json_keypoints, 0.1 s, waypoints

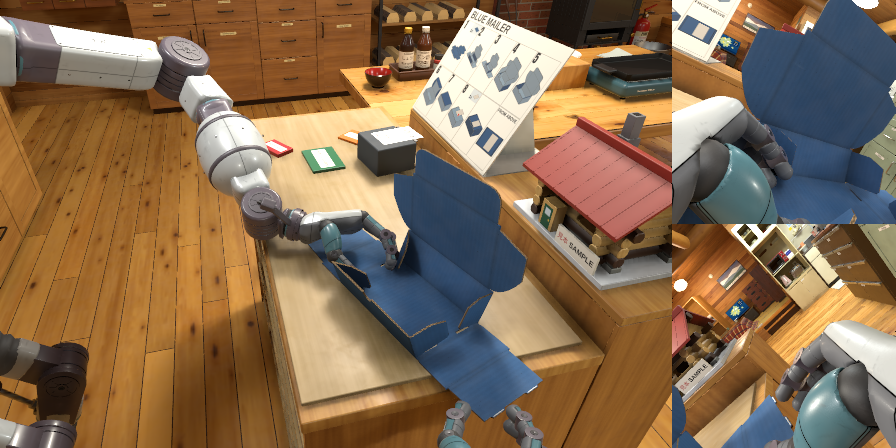R 826 -449 816, 46 85 -24, 88 -47 2, 43, tips 21 26 153, 30 90 154, 6 90 154. L 787 -113 810, 35 -83 -43, -93 -27 -25, 44, tips 27 -22 153, 30 -86 154, 7 -87 153. Base. Camera 538 -760 1388, 21 79 -57, 96 -26 -1
{"right": {"points": [769.8, -551.7, 844.5, 797.8, -434.6, 814.8, 853.3, -464.4, 816.3], "thumb": [21.0, 26.5, 153.2], "index": [29.9, 89.7, 154.4], "middle": [5.9, 90.0, 154.2]}, "left": {"points": [744.8, -13.1, 861.3, 757.4, -121.4, 801.7, 817.3, -104.3, 818.0], "thumb": [27.5, -21.7, 152.6], "index": [29.8, -86.0, 153.5], "middle": [6.7, -86.9, 152.6]}, "base": [0.0, 0.0, 0.000]}

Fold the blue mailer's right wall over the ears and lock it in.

{"right": {"points": [754.7, -556.5, 825.9, 798.0, -443.2, 799.7, 849.2, -480.3, 800.5], "thumb": [21.2, 27.5, 153.3], "index": [29.4, 89.1, 154.5], "middle": [5.9, 89.1, 154.2]}, "left": {"points": [746.3, -13.1, 855.1, 755.6, -121.8, 794.1, 820.7, -103.5, 811.3], "thumb": [21.5, -17.5, 152.7], "index": [29.7, -86.6, 153.5], "middle": [5.8, -88.5, 153.7]}, "base": [-0.1, -0.2, 0.000]}
